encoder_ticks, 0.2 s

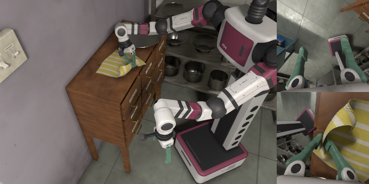R joints 41 43 48 -126 109 -49, 481 -342 935, -12 34 -93, 59 -73 -34, 2. L joints 52 6 62 11 -112 13, 562 212 935, 0 0 -100, 0 -100 0, 100. Torso joints 797. Camera 813 620 1818, -24 -63 -74, -92 38 -3
2510,2543,2599,617,3286,1486,2,2643,2120,2755,2175,774,2196,100,797

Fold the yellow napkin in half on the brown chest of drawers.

2511,2542,2597,615,3286,1485,0,2644,2120,2752,2175,776,2195,100,797
